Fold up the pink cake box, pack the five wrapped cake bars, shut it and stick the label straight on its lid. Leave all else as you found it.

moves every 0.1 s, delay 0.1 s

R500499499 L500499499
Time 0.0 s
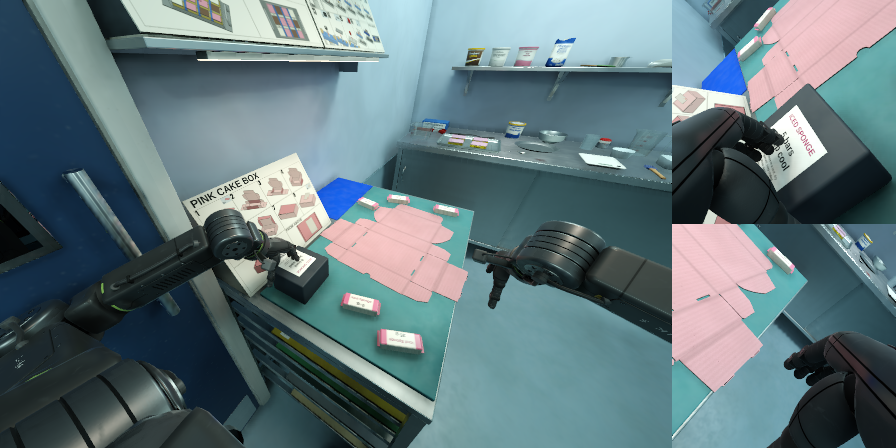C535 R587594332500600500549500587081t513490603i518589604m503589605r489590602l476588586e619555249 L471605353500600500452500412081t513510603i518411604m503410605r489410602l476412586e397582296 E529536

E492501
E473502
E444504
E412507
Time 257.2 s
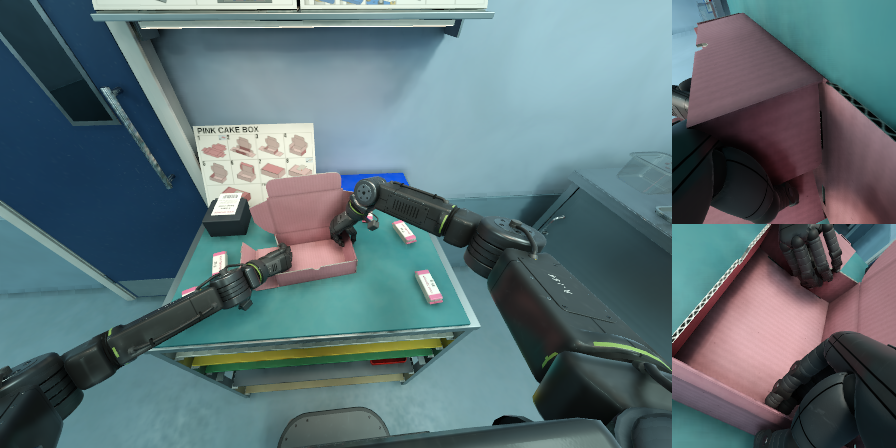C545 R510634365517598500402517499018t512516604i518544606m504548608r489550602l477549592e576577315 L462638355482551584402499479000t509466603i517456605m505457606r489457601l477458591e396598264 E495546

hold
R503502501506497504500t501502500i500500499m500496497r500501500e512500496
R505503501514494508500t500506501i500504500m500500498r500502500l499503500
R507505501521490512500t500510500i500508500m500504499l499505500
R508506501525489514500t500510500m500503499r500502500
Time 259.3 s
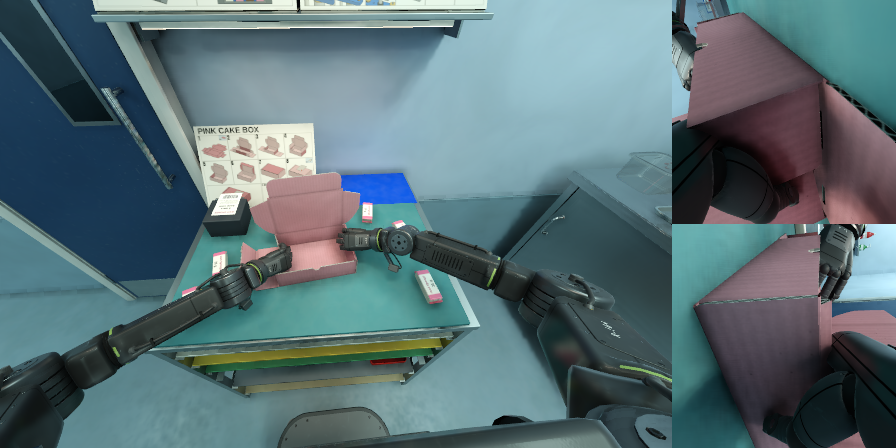C545 R513637367474571565403481482010t511528603i520550605m503551606r489551603l476550593e599593295 L462638356482551584402499479000t509466603i517456605m505457606r489457601l477458591e396598265 E495546

R502514502i499500500r500499500l500499499
R502515502503502503500m500499499l501498499
hold
R502515501t503502500i499497499m500496498r501495498l503494499
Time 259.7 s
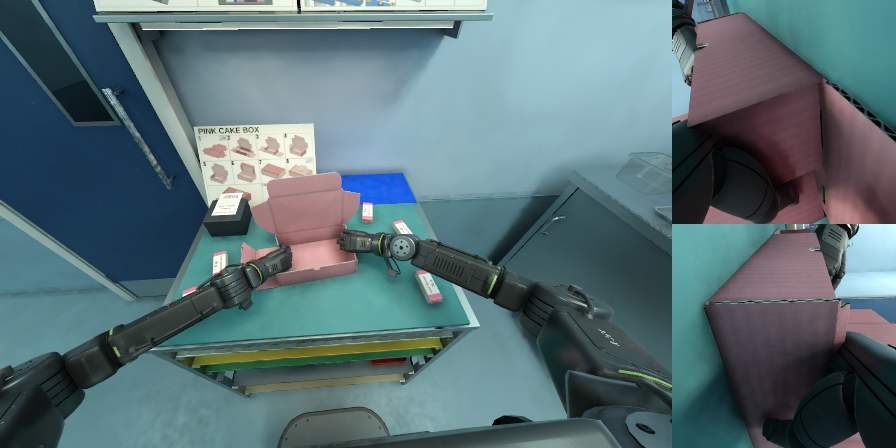C545 R513638367472567568404477484013t510526604i519552606m504552606r488553604l474553593e599595294 L462638356481551584402499479000t509466603i517456605m505457606r489457601l477458591e396598265 E495546

Rt503507498i499494498m500495498r501494498
Rt504513496i499491497m500493497r501493498
Rt504518494i499489496m500493497r501494498l502493498
Rt504518494
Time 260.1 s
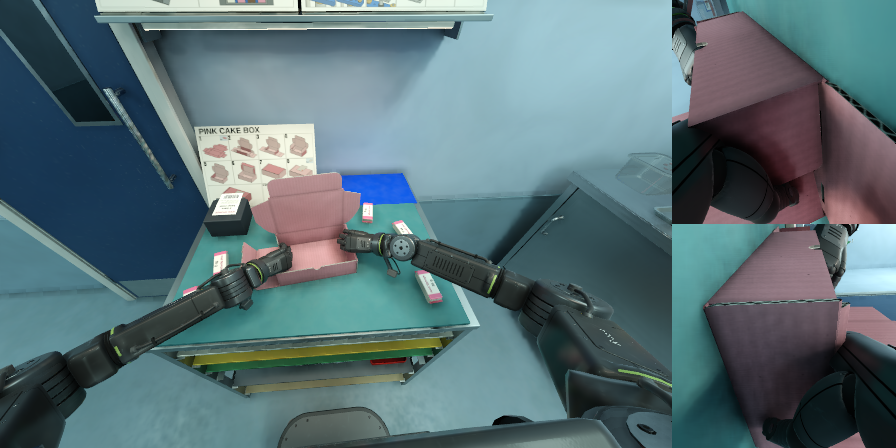C545 R513638368473568568404477485011t511527604i518550605m503551606r489552604l475553593e599594295 L462638356481551584402499479000t509466603i517456605m505457606r489457601l477458591e397598266 E495546

Rr501494498
Rt503516495i500492497
Rt502514495
R502503504498500501500l501496499 L502502504499500500500
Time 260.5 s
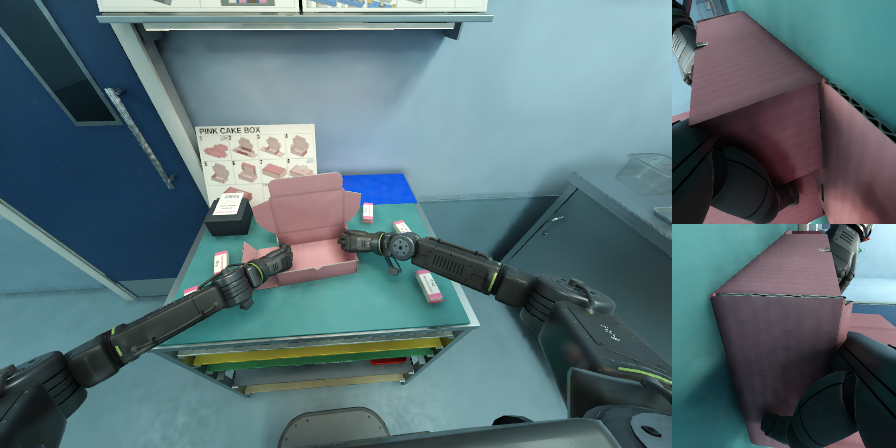C545 R514638369475565571403484480008t514529604i518549605m503550605r489550603l476551593e600592297 L463638357481551584402499478000t509466603i517456605m505457606r489457601l477458591e398599267 E495546

hold
R501504503
hold
Rt502514495i499495498m500497499
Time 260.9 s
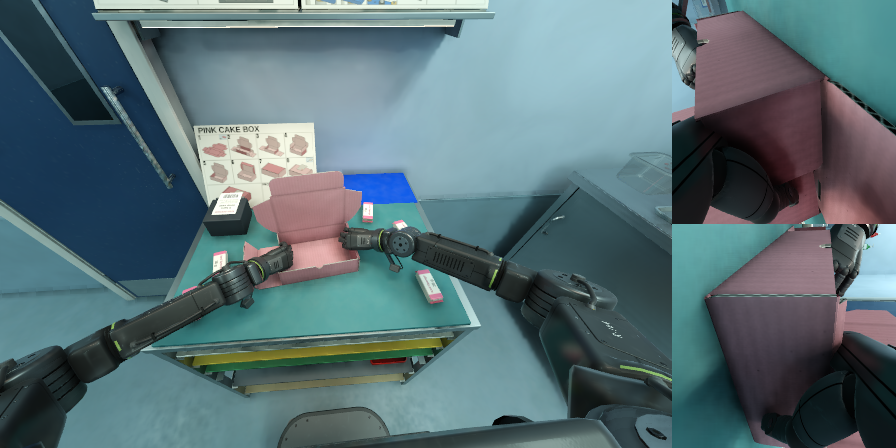C546 R514637368476569568403484482007t513529604i518547604m503549604r489550603l477551593e599591295 L462638356480554582403498477000t508466603i517456605m505457606r489457601l477458591e396597265 E495546

Rt502512496i499496499r500496499
Rt502512497i500497500m500498500r500497499
Rt502511497i500498499
R499503498502500503500t503520492i500493497m501496498r501496498 L499503500
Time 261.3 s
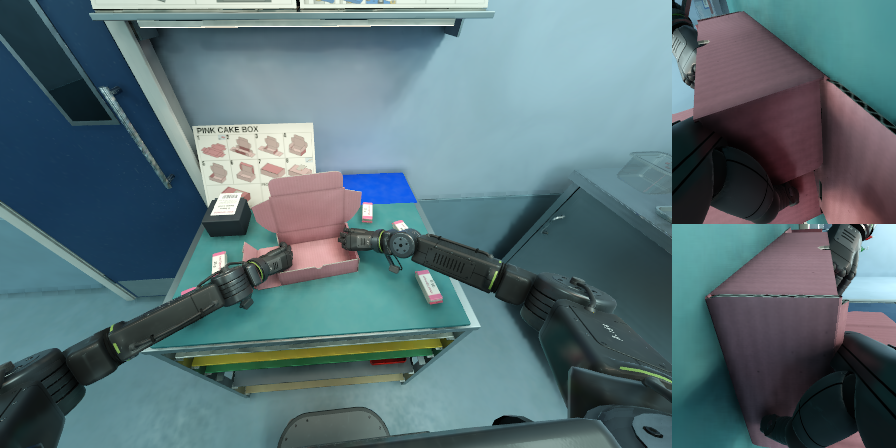C546 R514638368475568569403484481008t513527604i518547605m503549605r489549603l477550592e599592295 L462638356480553583403498478000t509466603i517456605m505457606r489457601l477458591e396597265 E495546

R500504497503501505500t505532483i499486493m501493496r501494498 L499504500
R500504497503501506500t506538477i499483492m501491496l500496499 L499506500
R500504496i499485492r501494498l500495499e500509492 L499507500
R500504496502500504500t507538477r501493497e500508494
